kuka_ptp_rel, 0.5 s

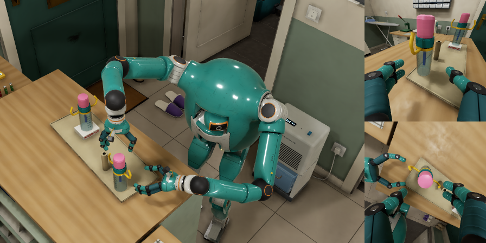R joints 129 55 -82 65 110 -105 109, 573 -183 257, 0 1 -100, 36 -93 -1, 72, tips 0 -45 145, 12 44 146, -12 44 146. L joints 64 30 -27 95 -92 50 -126, 551 -87 111, 19 -95 -26, -98 -19 -1, 84, tips 0 51 146, 12 -50 147, -12 -50 147. Torso joints 431. Base. Camera 1439 495 1500, -63 -31 -71, -49 87 6

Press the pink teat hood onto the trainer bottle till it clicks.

R: PTP_REL {A1 1.47, A2 -1.07, A3 0.56, A4 -3.03, A5 -0.10, A6 -2.24, A7 -1.13}
R: GRIP(79.6)
R: SET_thumb({thumb_x 0.0, thumb_y -3.6, thumb_z 0.0})
R: SET_index({index_x 0.0, index_y 3.4, index_z 0.0})
R: SET_middle({middle_x 0.0, middle_y 3.4, middle_z 0.0})
L: GRIP(84.7)
